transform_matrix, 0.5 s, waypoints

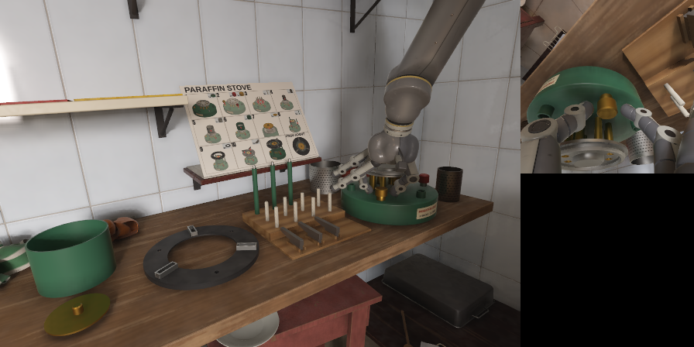R 611 70 100, 38 -6 -92, 36 93 9, 41, tips 0 -33 176, 30 124 157, 0 31 178, -30 124 157. Base. Camera -77 487 355, 96 -12 -25, -14 -99 -6
matrix: -0.850 0.361 0.384 0.611 0.367 0.928 -0.059 0.070 -0.378 0.091 -0.921 0.100; gripper: 0.041; thumb: 0.000 -0.033 0.176; index: 0.030 0.124 0.157; middle: 0.000 0.031 0.178; ring: -0.030 0.124 0.157
base: 0.000 0.000 0.000

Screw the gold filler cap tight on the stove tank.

matrix: -0.929 0.012 0.370 0.611 0.046 0.995 0.083 0.068 -0.367 0.094 -0.925 0.099; thumb: 0.000 -0.034 0.176
